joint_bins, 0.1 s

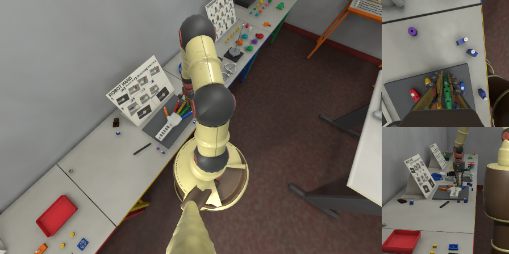R joints 40 23 45 90 -4 25 60, 401 -319 36, -7 1 -100, -99 11 7, 15. Torso joints 255. Camera 15 141 973, 26 -31 -91, -77 -64 0

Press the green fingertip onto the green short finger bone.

128 128 128 128 128 128 128 1 128
